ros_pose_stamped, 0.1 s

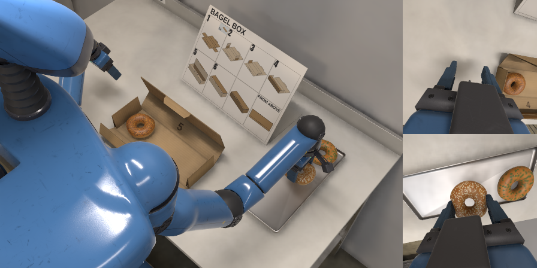R 627 -277 78, 7 1 -100, 100 -1 7, 73. L 494 438 107, 37 -7 -92, -3 -100 6, 60. Base. Camera -171 -586 1356, 44 39 -81, 67 -74 0
right_pose: {position: {x: 0.6269, y: -0.2774, z: 0.0779}, orientation: {x: 0.710, y: 0.703, z: 0.028, w: 0.023}}
right_gripper: {position: 0.0735}
left_pose: {position: {x: 0.4942, y: 0.4381, z: 0.1071}, orientation: {x: 0.981, y: -0.011, z: 0.191, w: 0.034}}
left_gripper: {position: 0.0602}
base: {forward: 0.0000, left: 0.0000, turn_left: 0.000}

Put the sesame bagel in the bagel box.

right_pose: {position: {x: 0.5960, y: -0.2704, z: 0.0923}, orientation: {x: 0.709, y: 0.702, z: 0.048, w: 0.047}}
right_gripper: {position: 0.0720}
left_pose: {position: {x: 0.4934, y: 0.4380, z: 0.1076}, orientation: {x: 0.981, y: -0.011, z: 0.192, w: 0.034}}
base: {forward: -0.0001, left: -0.0001, turn_left: 0.000}
